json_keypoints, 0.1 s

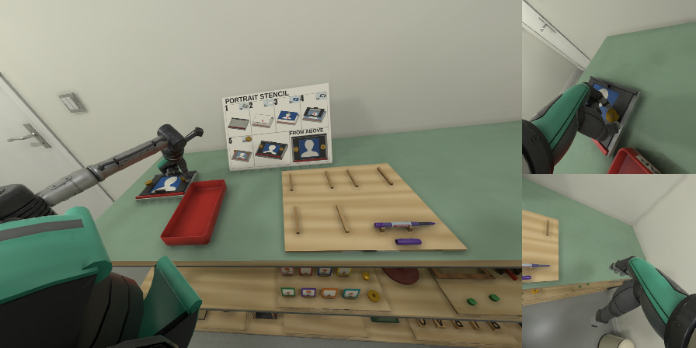R 532 -199 242, 0 0 -100, 100 0 0, 96, tips 15 -12 123, 21 106 124, 4 106 125, -13 107 122, -28 104 102. L 348 690 40, 0 0 -100, 8 -100 0, 16, tips 18 -24 124, 16 -66 125, 6 -45 69, -10 -42 61, -22 -41 56. Base. Head 41 26. Camera 167 60 408, 56 59 -58, 64 -76 -14
{"right": {"points": [532.1, -198.8, 361.7, 473.9, -198.8, 241.8, 589.9, -198.8, 241.6], "thumb": [15.0, -12.0, 123.1], "index": [21.1, 105.7, 124.2], "middle": [4.0, 106.2, 125.3], "ring": [-12.5, 106.7, 121.6], "little": [-28.2, 104.4, 102.2]}, "left": {"points": [348.7, 689.9, 160.1, 349.8, 672.1, 40.0, 346.8, 708.3, 40.1], "thumb": [17.6, -24.2, 123.9], "index": [15.6, -66.3, 125.4], "middle": [6.4, -44.7, 69.1], "ring": [-9.7, -42.2, 61.2], "little": [-22.0, -40.7, 55.5]}, "base": [0.0, 0.0, 0.000], "head": [0.715, 0.460]}

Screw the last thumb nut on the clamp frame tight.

{"right": {"points": [532.3, -198.9, 361.6, 474.0, -198.8, 241.7, 590.0, -198.8, 241.5], "thumb": [14.9, -11.9, 123.1]}, "left": {"points": [348.8, 689.9, 160.1, 349.2, 680.2, 40.1, 347.6, 700.1, 40.2], "thumb": [18.6, -40.2, 120.9], "index": [17.6, -50.3, 122.4], "middle": [6.3, -44.7, 69.2], "ring": [-9.7, -42.1, 60.4], "little": [-21.7, -40.7, 54.8]}, "head": [0.713, 0.460]}
